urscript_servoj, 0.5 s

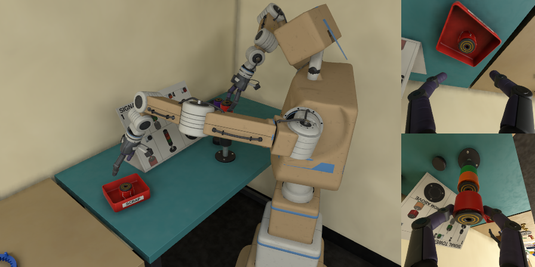R joints 135 24 -98 135 -67 9 90, 339 -117 263, 39 19 -90, -44 90 0, 48, tips 0 -32 146, 0 33 146. L joints 102 16 -110 47 -63 5 34, 634 272 154, 43 0 -90, 1 100 0, 80, tips 0 49 146, 0 -48 146. Torso joints 558. Base. Camera 22 1102 871, 29 -81 -51, -94 -33 -1
servoj([2.3535, 0.4175, -1.7073, 2.3646, -1.1624, 0.1637, 1.5718]) # right
rq_move(158) # right
set_thumb([0.000, -0.032, 0.146]) # right
set_index([0.000, 0.033, 0.146]) # right
servoj([1.7727, 0.2844, -1.9136, 0.8174, -1.0970, 0.0888, 0.5905]) # left
rq_move(93) # left
set_thumb([0.000, 0.049, 0.146]) # left
set_index([0.000, -0.048, 0.146]) # left
set_torso([0.558])
set_base([0.000, 0.000, 0.0000])

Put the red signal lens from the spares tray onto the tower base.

servoj([2.2715, 0.3882, -1.7502, 2.4094, -1.1577, 0.0355, 1.6094]) # right
rq_move(187) # right
set_thumb([0.000, -0.017, 0.143]) # right
set_index([0.000, 0.011, 0.141]) # right
servoj([1.7729, 0.2855, -1.9131, 0.8192, -1.0970, 0.0879, 0.5912]) # left
rq_move(92) # left
